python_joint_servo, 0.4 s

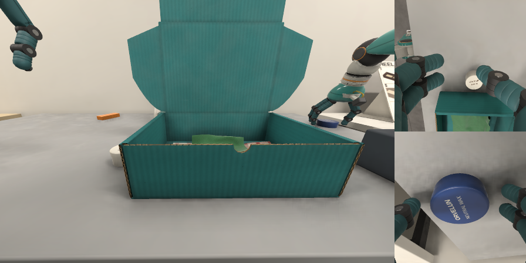R joints 102 70 -89 46 102 -59 -77, 694 -520 23, 33 -9 -94, 26 97 -1, 87, tips 0 -53 146, 12 52 147, -12 51 146. L joints 137 96 -91 126 -65 91 58, 390 271 192, 0 0 -100, 100 0 0, 35, tips 0 26 146, 12 -25 146, -12 -25 147. Torso joints 386. Base. Head 0 19. Camera 189 0 152, 95 0 -32, 0 -100 0
right.servo_j([1.784, 1.229, -1.552, 0.795, 1.781, -1.029, -1.343])
right.gripper.move(0.087)
right.move_thumb(0.000, -0.053, 0.146)
right.move_index(0.012, 0.052, 0.147)
right.move_middle(-0.012, 0.051, 0.146)
left.servo_j([2.393, 1.674, -1.580, 2.203, -1.142, 1.591, 1.011])
left.gripper.move(0.035)
left.move_thumb(0.000, 0.026, 0.146)
left.move_index(0.012, -0.025, 0.146)
left.move_middle(-0.012, -0.025, 0.147)
torso.move(0.386)
base.move(0.000, 0.000, 0.000)
head.move(0.000, 0.331)

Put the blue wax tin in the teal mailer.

right.servo_j([1.784, 1.229, -1.553, 0.796, 1.780, -1.029, -1.342])
right.gripper.move(0.058)
right.move_thumb(0.000, -0.039, 0.146)
right.move_index(0.012, 0.034, 0.147)
right.move_middle(-0.012, 0.033, 0.146)
left.move_index(0.012, -0.026, 0.146)
left.move_middle(-0.012, -0.025, 0.146)
head.move(0.002, 0.331)
